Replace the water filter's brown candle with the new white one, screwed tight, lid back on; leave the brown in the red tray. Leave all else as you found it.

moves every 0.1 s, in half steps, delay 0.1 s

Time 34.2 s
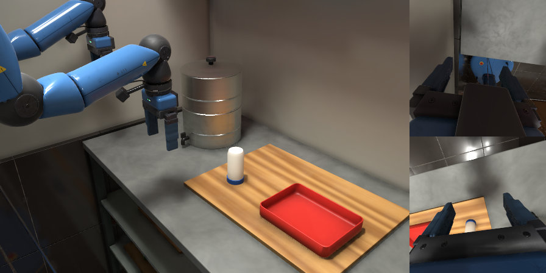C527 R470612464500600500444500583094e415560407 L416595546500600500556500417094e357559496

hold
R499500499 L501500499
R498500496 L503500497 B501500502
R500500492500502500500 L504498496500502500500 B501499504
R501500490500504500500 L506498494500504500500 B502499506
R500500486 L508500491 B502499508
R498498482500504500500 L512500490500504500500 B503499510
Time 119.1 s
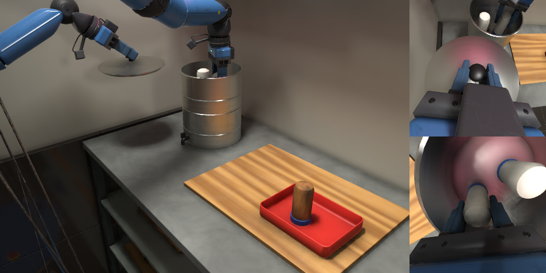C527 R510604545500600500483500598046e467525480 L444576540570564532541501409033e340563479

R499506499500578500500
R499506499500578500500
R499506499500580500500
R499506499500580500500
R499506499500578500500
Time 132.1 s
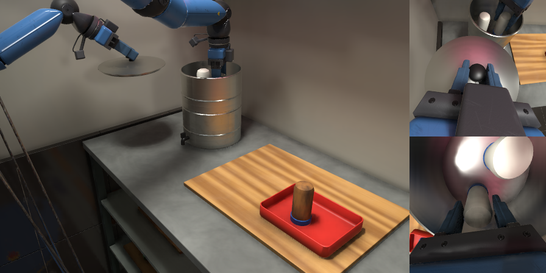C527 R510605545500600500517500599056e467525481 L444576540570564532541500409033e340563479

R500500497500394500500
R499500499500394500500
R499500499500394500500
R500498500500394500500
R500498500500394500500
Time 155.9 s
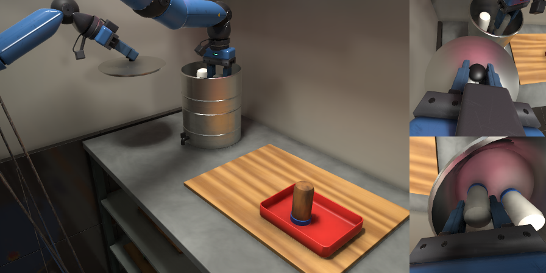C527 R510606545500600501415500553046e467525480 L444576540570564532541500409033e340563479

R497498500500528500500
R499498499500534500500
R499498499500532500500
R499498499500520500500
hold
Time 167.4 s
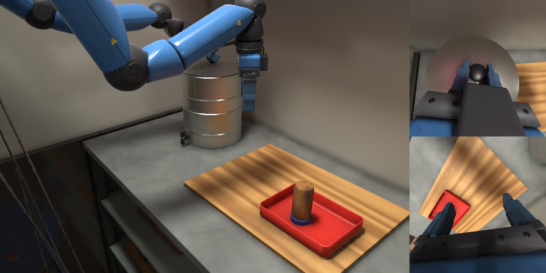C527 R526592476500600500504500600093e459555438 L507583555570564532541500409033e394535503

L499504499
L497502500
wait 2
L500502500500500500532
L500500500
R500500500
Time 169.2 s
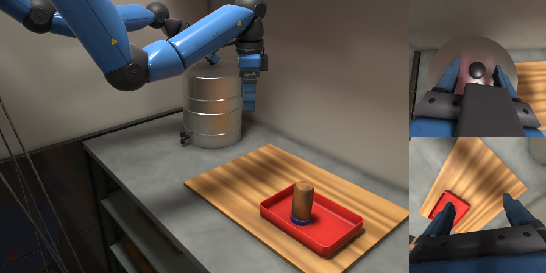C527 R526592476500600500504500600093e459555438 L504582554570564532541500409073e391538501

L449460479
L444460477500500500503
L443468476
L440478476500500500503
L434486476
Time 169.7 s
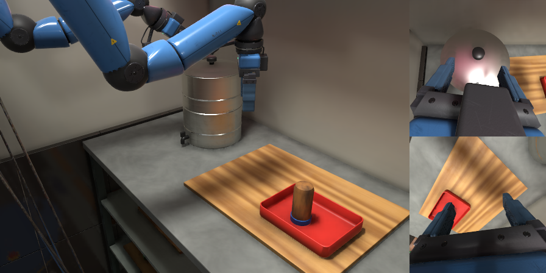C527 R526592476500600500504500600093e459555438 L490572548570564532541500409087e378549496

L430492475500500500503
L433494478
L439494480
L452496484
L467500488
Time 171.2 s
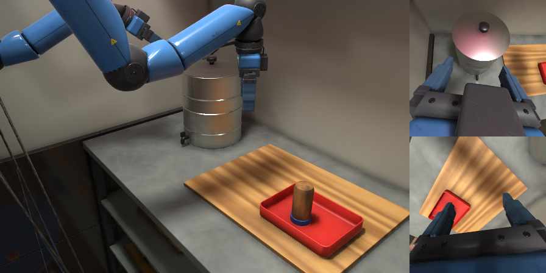C527 R526592476500600500504500600093e459555438 L467569540570564532541500409093e359559487

hold
hold
hold
hold
hold
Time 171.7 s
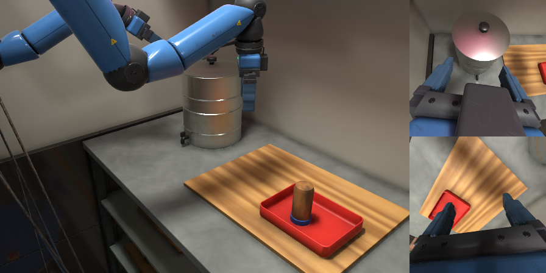C527 R526592476500600500504500600093e459555438 L468569540570564532541500409093e359559487

done
